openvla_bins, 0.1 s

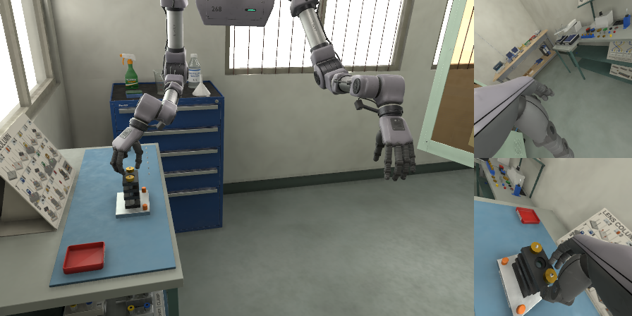R -368 35 1276, -3 91 41, -67 29 -69, 44, tips 15 17 124, 23 76 125, 5 75 125, -11 40 64, -27 38 57. L 408 23 1038, -3 91 41, 0 -41 91, 96, tips 15 12 123, 26 -105 124, 5 -106 125, -16 -106 122, -40 -102 103. Base. Camera 703, 3 -91 -41

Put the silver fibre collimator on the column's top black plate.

128 122 125 128 128 128 115 128 128 128 128 128 128 128 128 128 128 128 128 128 128 128 128 128 128 128 128 128 255 128 128 128 128 128 128 128 128 128 128 128 128 128 128 128 128 128 128
